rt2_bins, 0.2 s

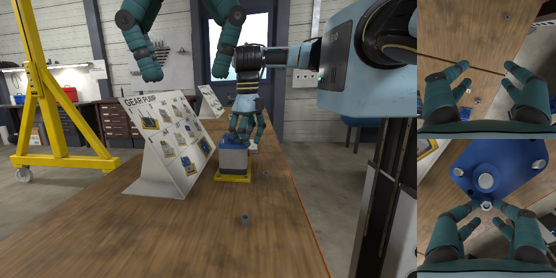R 325 19 124, 0 0 -100, -63 -78 0, 22, tips 19 -19 131, 19 19 131, -19 19 131, -19 -18 131. L 380 376 310, 0 0 -100, -96 -27 0, 57, tips 18 37 131, 19 -36 131, -19 -37 131, -19 37 131. Base. Camera 305 603 294, 22 -94 -27, -98 -22 -5

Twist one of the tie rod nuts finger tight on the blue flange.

0 126 126 128 128 128 156 228 128 132 128 128 123 128 128 124 128 128 132 128 128 128 128 128 128 128 122 128 128 128 128 128 128 128 128 128 128 128 128 128 128 128
